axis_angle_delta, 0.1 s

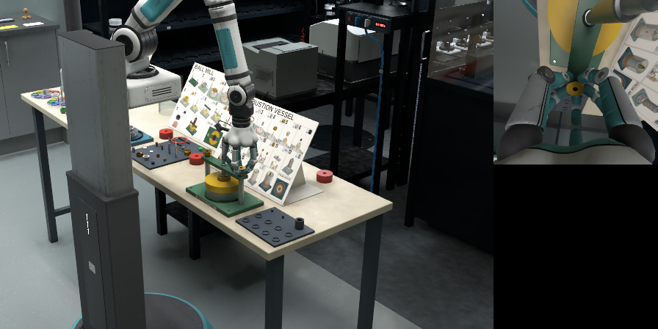R 229 -342 995, 0 0 -100, 73 -68 0, 23, tips 0 -20 146, 18 -6 145, 11 16 145, -10 17 145, -19 -5 145. Base. Camera -989 -1888 1855, 58 72 -40, 78 -62 1

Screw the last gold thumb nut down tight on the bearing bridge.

position: -0.1 0.1 0.0; rotation: 0.01 0.02 -1.00 25.5; gripper: 0.8; thumb: 0.0 1.1 -0.6; index: -1.3 0.5 -0.7; middle: -1.0 -1.2 -0.8; ring: 0.6 -1.6 -0.9; little: 1.5 0.3 -0.8
base: 0.0 0.0 0.0
